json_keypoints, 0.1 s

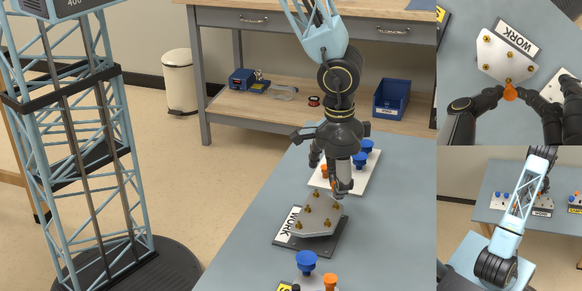R 747 162 971, -2 2 -100, -77 64 3, 16, tips 0 -20 175, 30 98 175, 0 19 177, -30 98 175. Camera 1327 -689 1709, -64 57 -52, 70 71 -8
{"arm": {"points": [749.3, 159.0, 1090.7, 760.8, 150.2, 970.2, 733.2, 173.3, 971.2], "thumb": [0.0, -19.9, 175.0], "index": [30.3, 98.2, 175.5], "middle": [0.0, 19.4, 177.1], "ring": [-30.3, 98.2, 175.5]}}

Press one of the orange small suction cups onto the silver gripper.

{"arm": {"points": [750.4, 157.9, 1084.0, 754.3, 154.3, 963.7, 738.2, 167.8, 964.6], "thumb": [0.0, -0.5, 167.4], "index": [30.3, 98.1, 175.5], "middle": [0.0, -9.9, 162.8], "ring": [-30.3, 98.1, 175.5]}}
